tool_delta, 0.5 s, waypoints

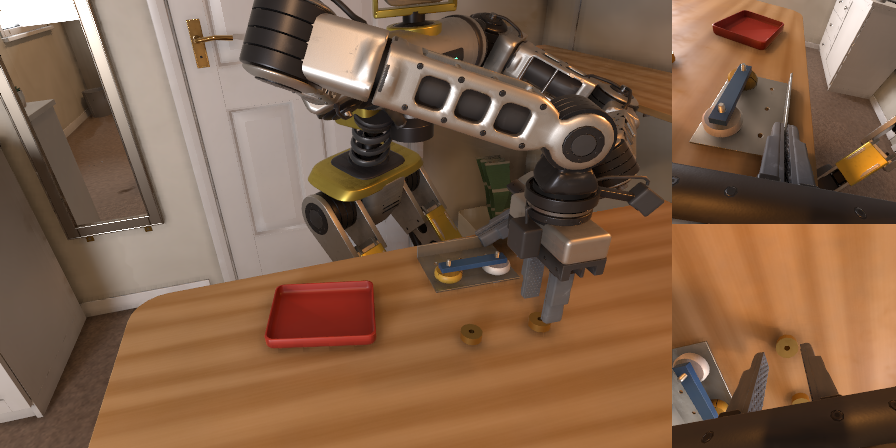R 215 368 410, 0 100 0, 15 0 -99, 36. L 202 387 586, -88 45 -14, -15 0 99, 3. Base. Camera 1189, -5 51 86, 100 9 0

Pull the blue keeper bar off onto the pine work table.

R481437481500500500500 L500500500500500500498 B500500500
